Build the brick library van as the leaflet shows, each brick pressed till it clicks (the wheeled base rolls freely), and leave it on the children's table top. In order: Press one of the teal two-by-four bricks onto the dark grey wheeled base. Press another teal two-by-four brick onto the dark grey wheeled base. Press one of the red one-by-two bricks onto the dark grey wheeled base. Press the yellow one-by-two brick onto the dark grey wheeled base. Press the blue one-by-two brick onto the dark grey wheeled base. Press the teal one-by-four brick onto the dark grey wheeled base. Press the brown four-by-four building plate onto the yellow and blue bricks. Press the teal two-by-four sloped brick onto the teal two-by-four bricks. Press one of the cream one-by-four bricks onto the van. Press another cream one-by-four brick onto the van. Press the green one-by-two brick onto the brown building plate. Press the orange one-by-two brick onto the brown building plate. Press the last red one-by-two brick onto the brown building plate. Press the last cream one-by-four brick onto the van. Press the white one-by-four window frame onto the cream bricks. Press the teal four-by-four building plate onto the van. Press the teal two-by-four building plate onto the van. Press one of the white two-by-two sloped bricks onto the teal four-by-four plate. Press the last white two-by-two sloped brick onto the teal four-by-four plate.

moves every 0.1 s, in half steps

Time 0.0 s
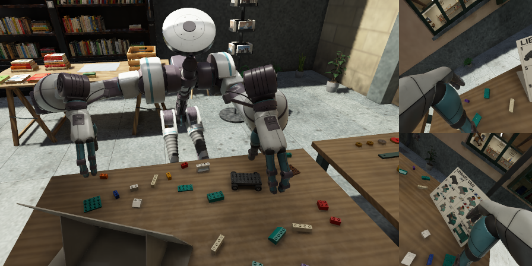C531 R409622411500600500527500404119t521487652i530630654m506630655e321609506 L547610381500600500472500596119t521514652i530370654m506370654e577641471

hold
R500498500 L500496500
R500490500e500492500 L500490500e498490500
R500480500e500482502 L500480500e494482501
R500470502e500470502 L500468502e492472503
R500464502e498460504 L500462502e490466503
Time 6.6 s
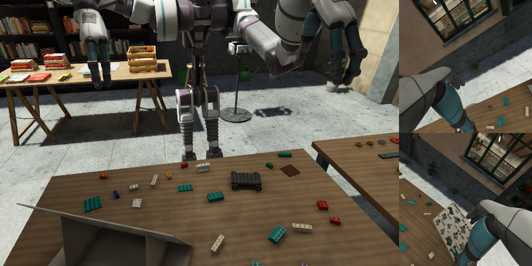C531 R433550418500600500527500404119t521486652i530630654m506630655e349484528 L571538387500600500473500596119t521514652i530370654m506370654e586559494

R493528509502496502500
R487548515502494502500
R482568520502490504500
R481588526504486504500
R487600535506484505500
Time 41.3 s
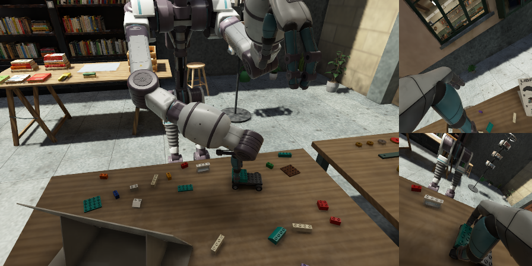C531 R540667444500600500510500600036t521520653i521597654m509555579e449580464 L546538381500600500473500596119t521514652i530370654m506370654e561559488

R498512498
R498518498
R500522498e506502503
R500526498
R500526498
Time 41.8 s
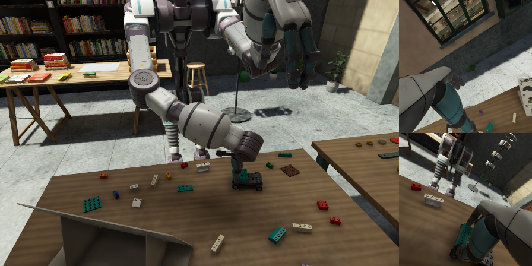C531 R540668444500600500510500600036t521520653i521597654m509555579e450580464 L546538381500600500473500596119t521514652i530370654m506370654e561559488

R498528500
R496526500
hold
hold
hold
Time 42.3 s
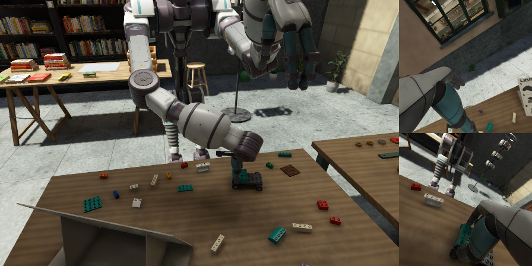C531 R540668444500600500510500600036t521520653i521596654m509555579e450580464 L546538381500600500473500596119t521514652i530370654m506370654e561560488

hold
hold
R496512498t502527495i504474495
R494502499t500509499i501491499
R496498498t500499500i500501500
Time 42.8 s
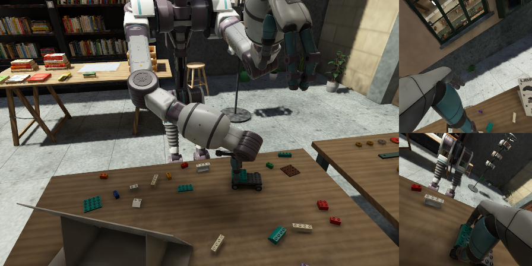C531 R540668444500600500510500600037t521519653i521597654m509555579e449580464 L546539380500600500473500596119t521514652i530370654m506370654e561560487

R498496498
R500494498t500499500
R498490500i500499500
R498478502t500498500i500502500
R494464503500504500500t501506500i501495500m500499514
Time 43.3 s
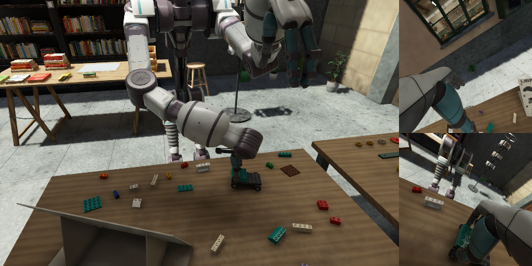C531 R539664444500600500510500600041t521516653i521600654m509555579e447579463 L546537381500600500473500596119t521514652i530370654m506370654e561559487

R464452515500516500500t501520498i502482498m500499511e423484481
R429454530502530500500t502532494i504470494m500500504e369490482
R393472544502542500500t503534492i505468492m500500496e324502494
R519510494500490500500t499490502i498510502m500500504e540502506 L494498501
Rt499490503i498510504m500500504
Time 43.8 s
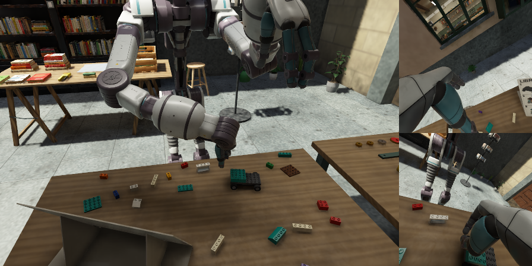C531 R530658447501600498522502598006t523540651i524578652m509554589e424577460 L543537381500600500473500596119t521514652i530370654m506370654e561559487

R580512477t499500500i500499500m500501501
Rt502522493i503477493m500500496
Ri503481494m500500496
Rt499484504i497517504m500500503
Rt498476506i496524506m500501504
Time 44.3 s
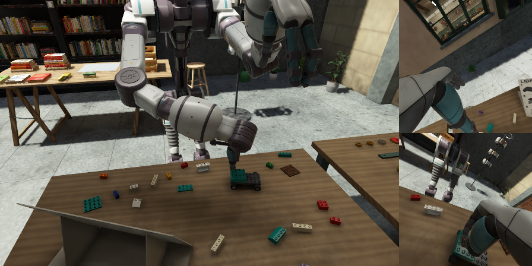C531 R535658445499600499515501599003t522542650i524576652m509554589e439576461 L545536380500600500473500596119t521514652i530370654m506370654e561559487

Rt499476505i497523505m500500503
Rm500500503
hold
Rt500499500
hold
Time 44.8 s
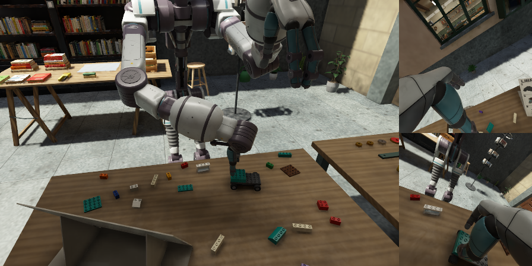C531 R536659445499600499515501599028t521524653i522592655m509554593e439576461 L547537380500600500473500596119t521514652i530370654m506370654e561559487

R496490502
R500474500
R481470508500512500500
R447482525500526500500
R410500542502540498500e353512504
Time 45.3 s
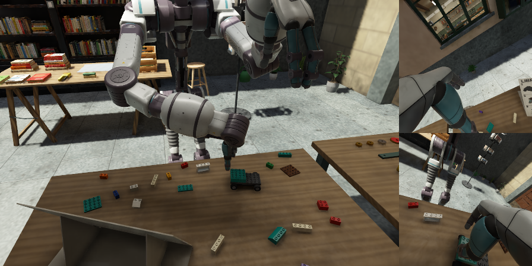C531 R530654449499600498526502596028t521525653i522592655m509554593e430576460 L547538380499600500473500596119t521514652i530370654m506370654e561559487

R391508550502546498500e332514517 L494500499
R383514553502550498500e324512530
R382520559502550498500e325512544
R384520560502552498500e328504554
R382516555504552498500e333496565
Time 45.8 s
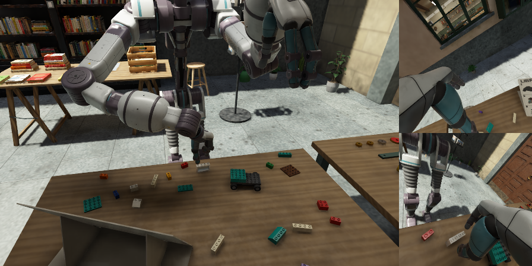C531 R504657461499600498561502579028t521525653i522592655m509554593e388578467 L546537380500600500473500596119t521514652i530370654m506370654e561559487

R385520550504548498500e349490570
R393528546502542498500e369490570
R425534533502530498500e411496554
R462538519e459506530
R492530503
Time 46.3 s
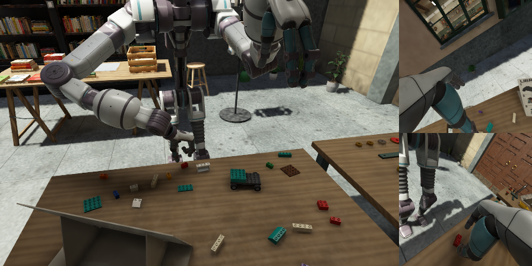C531 R482665470500600500582500557028t521525653i522592655m509554593e361576481 L546537381500600500473500596119t521514652i530370654m506370654e561559487

R504516500500500500500
R502506500
hold
hold
hold
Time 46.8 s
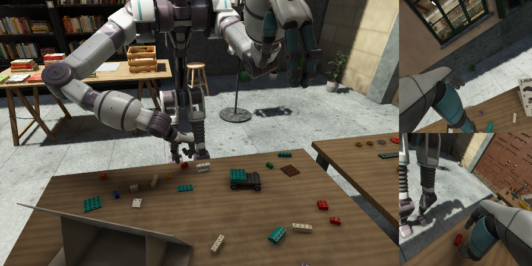C531 R483666470500600500582500557028t521525653i522592655m509554593e361577482 L546537381500600500473500596119t521514652i530370654m506370654e561559487

hold
hold
hold
hold
hold
R502510500
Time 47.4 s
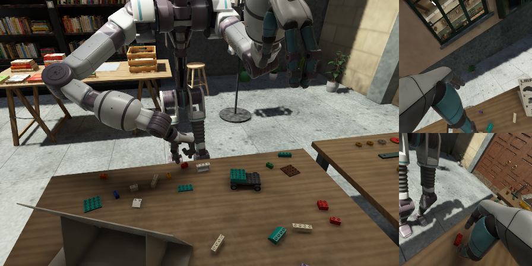C531 R483666470500600500582500557028t521525653i522592655m509554593e361577482 L546537380500600500473500596119t521514652i530370654m506370654e561559487

R502522498
R502532498
R500534498
R502532500
R500526500
